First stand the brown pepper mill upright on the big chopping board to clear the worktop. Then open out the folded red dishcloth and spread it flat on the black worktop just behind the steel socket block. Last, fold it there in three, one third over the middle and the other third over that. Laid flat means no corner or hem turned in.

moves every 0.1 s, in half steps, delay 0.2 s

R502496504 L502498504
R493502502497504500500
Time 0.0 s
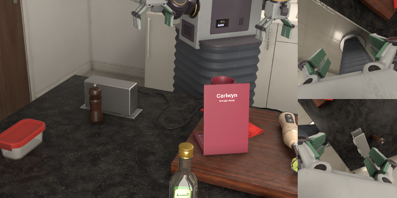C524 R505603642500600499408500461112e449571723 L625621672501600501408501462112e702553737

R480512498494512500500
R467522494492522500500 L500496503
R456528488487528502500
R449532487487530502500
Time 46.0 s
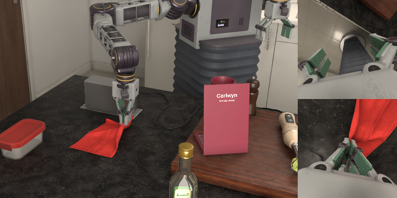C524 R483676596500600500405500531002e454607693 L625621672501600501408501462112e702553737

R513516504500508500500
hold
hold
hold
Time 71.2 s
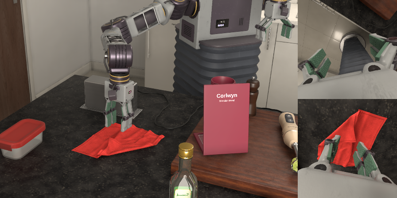C524 R478666574497600496416500554052e469619676 L625621672501600501408501462112e702553738

R525482521497526500500e492494509
R519484515499520501500e497492503
R512488511500512500500e503498497
hold
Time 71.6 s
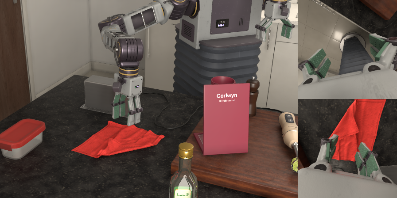C524 R483663578495600495430500571060e465617680 L625621672501600501408501462112e702553737

R500498503500500500500
hold
R500496503500500500503
R501498501500508500500
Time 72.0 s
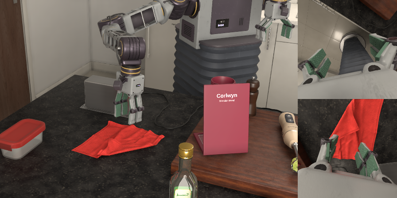C524 R484663579495600495432500573060e465617680 L625621672501600501408501462112e702553737

R499504499499518499494
R498508496500526497500
R497510494500532497489
R496512493500536497500
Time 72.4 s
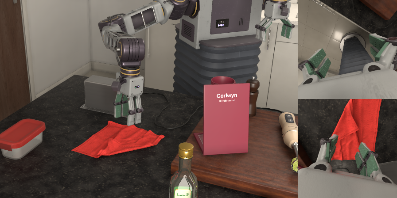C524 R484664578495600495439501579056e466617679 L625621672501600501408501462112e702553737

R496512493500538497496
R497512494500538497500
R497512494500536497496
R497512494500536497500
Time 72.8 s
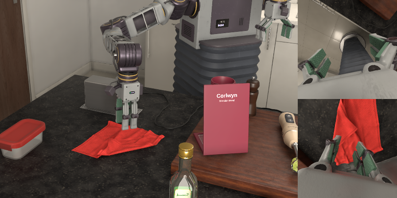C524 R483667576497600497464501593046e468619677 L625621672501600501408501462112e702553737

R498512493501536499496
R497512494501536499500
R498514496500534497500
R497522497499528499500
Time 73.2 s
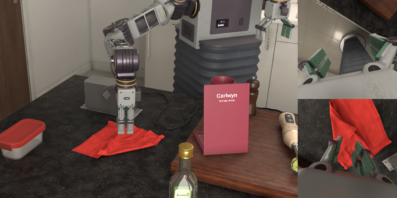C524 R482671574498600499491501600038e471621675 L625621672501600501408501462112e702553737

R497532497499520499500
R499534499500510500500
R501530501500502500503
R502516504
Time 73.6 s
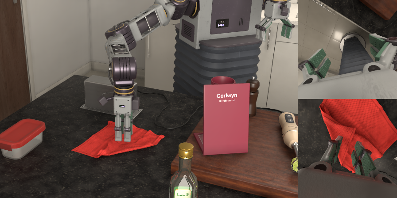C524 R481678572500600499510501599038e473624674 L625621672501600501408501462112e702553737

R502502504499500501496
hold
hold
hold
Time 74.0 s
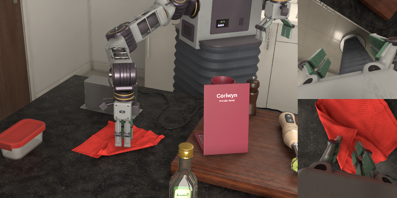C524 R481681572499600499510501599037e474625674 L625621672501600501408501462112e702553737

hold
R500498503
R502502504
R502506504
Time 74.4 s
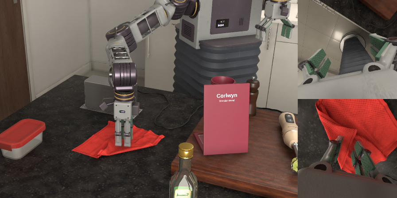C524 R481681572499600499510501599036e474625674 L625621672501600501408501462112e702553737

R503508503
R503508503
R502506504
R500506503
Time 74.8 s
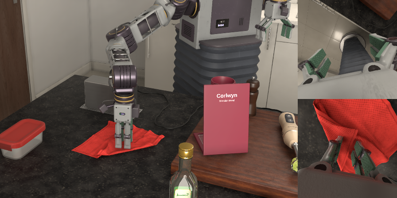C524 R481684572499600499510501599036e474626674 L625621672501600501408501462112e702553737

R502496504
hold
hold
hold
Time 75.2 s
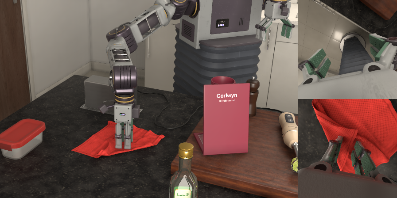C524 R482684572499600499510501599036e474626674 L625621672501600501408501462112e702553737

hold
hold
hold
R500496503
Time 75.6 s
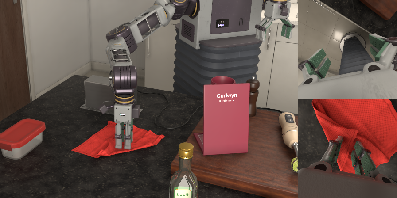C524 R482684572499600499510501599036e474626674 L625621672501600501408501462112e702553737

hold
R500498503500500500490
R502498504500500500490
R502496504500500500490
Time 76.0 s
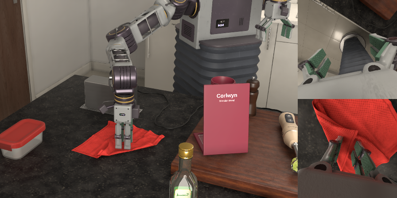C524 R481684572499600499510501599036e474626674 L625621672501600501408501462112e702553737

R502496504500500500490
R500498503
hold
R502496504500500500497
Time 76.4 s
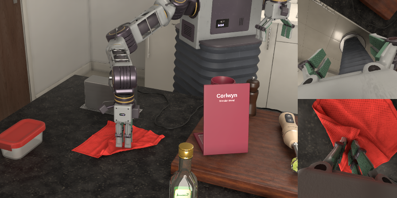C524 R481684572500600499510501599015e474626674 L625621672501600501408501462112e702553737

R502496504500500500492
R500496503500500500505
R500496503500500500509
R502496504
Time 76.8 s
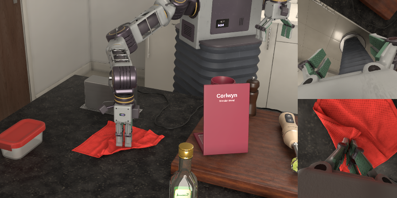C524 R481684572500600499510501599006e474626674 L625621672501600501408501462112e702553737

hold
hold
hold
hold
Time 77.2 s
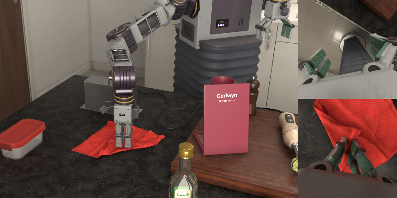C524 R481684572500600500510501599015e474626674 L625621672501600501408501462112e702553737

R502488504
R502480504
R500482503
hold
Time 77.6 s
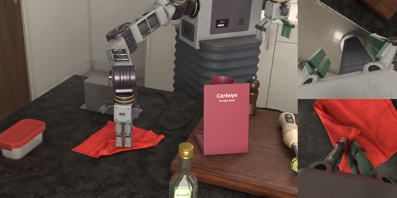C524 R481683572500600500510500599015e474626674 L625621672501600501408501462112e702553737

hold
R503496503500500500492
R503496503500500500492
R502496504499500501493
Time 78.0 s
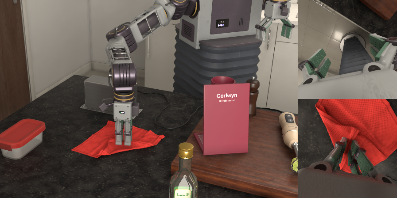C524 R481682572500600500510500599015e474625674 L625621672501600501408501462112e702553737

R502496504499500501495
hold
hold
hold
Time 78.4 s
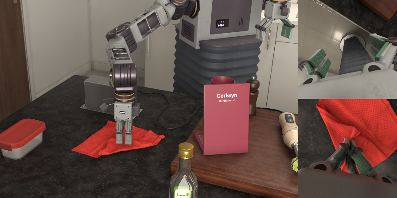C524 R481682572499600499510501599002e474626674 L625621672501600501408501462112e702553737

hold
R503480497499494499500
R505466491501486499500
R510462484500476500500
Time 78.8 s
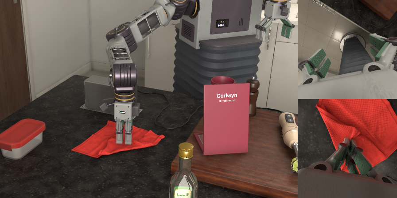C524 R482682572499600499509501600002e474626674 L625621672501600501408501462112e702553737

R512466481500470500500
R511472480500468500500
R512478481500468500500
R511482483499466501500
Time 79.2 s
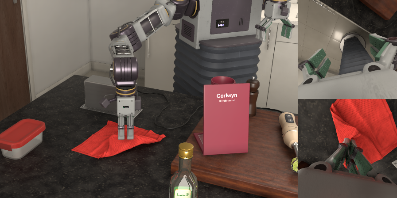C524 R483675567501600500491500600002e478623669 L625621672501600501408501462112e702553737

R509484481499466501500
R511488480499466501500
R514492480497466500500
R512496481494466503500
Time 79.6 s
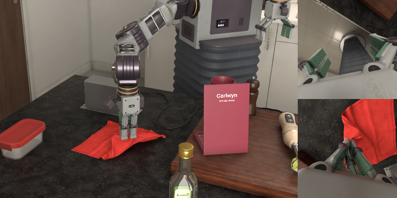C524 R485672562500600500465500594002e485621664 L625621672501600501408501462112e702553737

R511500483493466504500
R511502483492468503500
R511506483492468503500
R511508486493468504500
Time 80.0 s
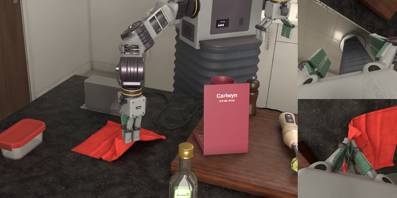C524 R488672557499600497442502582002e490619661 L625621672501600501408501462112e702553737

R511512486493466504500
R511518483490466504500
R512524481490468504500
R511526486492474503500
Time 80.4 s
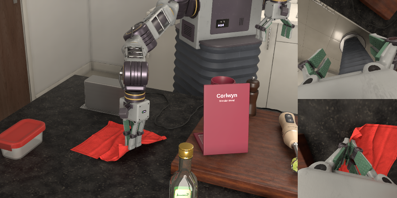C524 R490676553498600491424504565002e493620660 L625621672501600501408501462112e702553738

R508520491492482503500
R504510498494490503500
hold
hold
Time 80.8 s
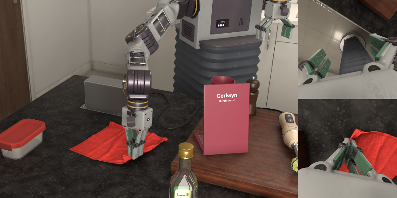C524 R492681549497599485414505550002e494622660 L625621672501600501408501462112e702553737

hold
hold
hold
R502496507
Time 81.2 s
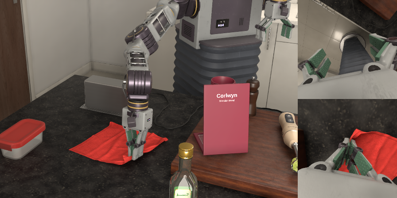C524 R492682549497599484413505549002e494623660 L625621672501600501408501462112e702553737

hold
R502494507
hold
hold
